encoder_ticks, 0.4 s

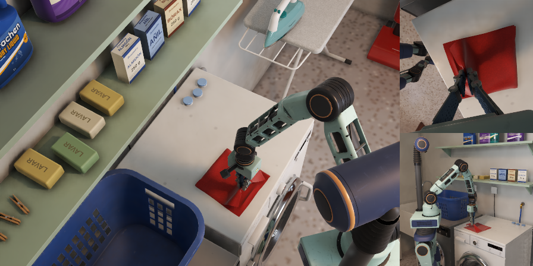R joints -12 42 26 115 -36 31 -65, 396 246 913, 1 0 -100, 78 63 1, 7. Torso joints 458. Camera -382 515 2478, 55 -9 -83, -23 -97 -4
1910,2531,2349,3353,1634,2399,1313,7,458

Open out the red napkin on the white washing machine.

1924,2516,2383,3293,1658,2442,1285,6,458
